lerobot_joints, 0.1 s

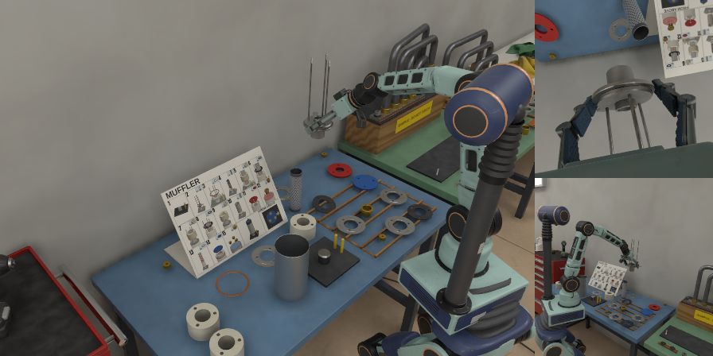R joints 4 9 12 105 28 26 -41, 629 136 352, 64 31 -70, -44 90 0, 105. Torso joints 282. Base. Camera -637 945 1144, 74 -36 -57, -44 -90 0
{"j1.pos": 4.2, "j2.pos": 8.8, "j3.pos": 11.8, "j4.pos": 104.9, "j5.pos": 28.3, "j6.pos": 25.8, "j7.pos": -40.6, "grip.pos": 76, "t1.pos": 282.0, "forward.pos": 0.0, "left.pos": 0.0, "turn_left.pos": 0.0}

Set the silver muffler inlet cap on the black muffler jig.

{"j1.pos": -3.9, "j2.pos": 2.2, "j3.pos": 9.5, "j4.pos": 112.9, "j5.pos": 13.1, "j6.pos": 20.2, "j7.pos": -17.3, "grip.pos": 71, "t1.pos": 282.2, "forward.pos": 0.0, "left.pos": 0.0, "turn_left.pos": 0.0}
